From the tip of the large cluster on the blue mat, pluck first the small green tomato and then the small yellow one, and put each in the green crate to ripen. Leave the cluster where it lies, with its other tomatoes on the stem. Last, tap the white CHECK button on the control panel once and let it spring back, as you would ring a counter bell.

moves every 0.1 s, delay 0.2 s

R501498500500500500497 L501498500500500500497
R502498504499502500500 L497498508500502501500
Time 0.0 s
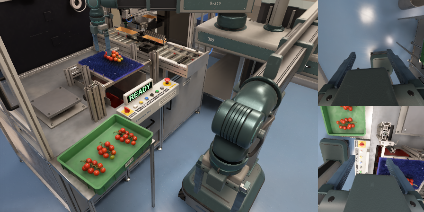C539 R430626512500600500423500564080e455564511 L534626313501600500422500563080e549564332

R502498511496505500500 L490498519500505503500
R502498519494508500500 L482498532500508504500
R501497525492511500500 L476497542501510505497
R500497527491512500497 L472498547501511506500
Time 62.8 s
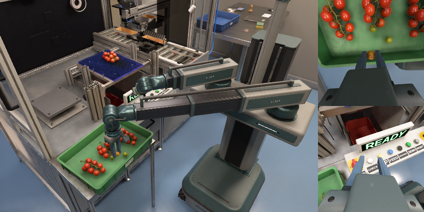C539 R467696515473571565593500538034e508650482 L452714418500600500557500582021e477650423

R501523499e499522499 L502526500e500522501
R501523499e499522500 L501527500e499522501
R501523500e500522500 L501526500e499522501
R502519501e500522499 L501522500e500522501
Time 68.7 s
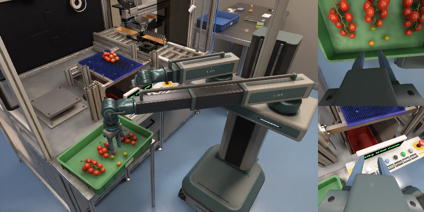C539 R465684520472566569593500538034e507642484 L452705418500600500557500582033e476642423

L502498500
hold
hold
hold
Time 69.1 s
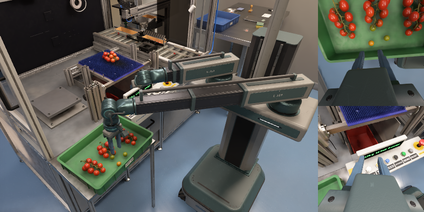C539 R465684520472566569593500538034e507642484 L452705418500600500557500582033e476642423

hold
hold
hold
hold
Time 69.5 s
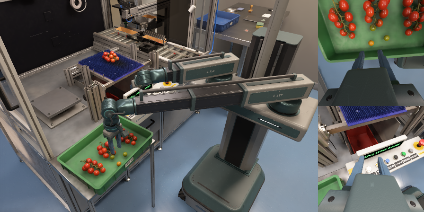C539 R465684520472566569593500538034e507642484 L452705418500600500557500582033e477642423

done
